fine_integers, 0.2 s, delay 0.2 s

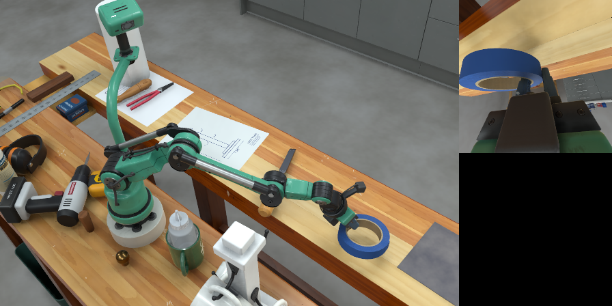R 523 -86 64, 44 21 -87, -50 87 -5, 19. Camera 300 -728 962, -4 71 -71, 100 -3 -9
52252,-8632,6388,-6934,25451,1174,1942

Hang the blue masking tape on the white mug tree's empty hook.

49857,-10082,8825,-7571,26730,-436,0
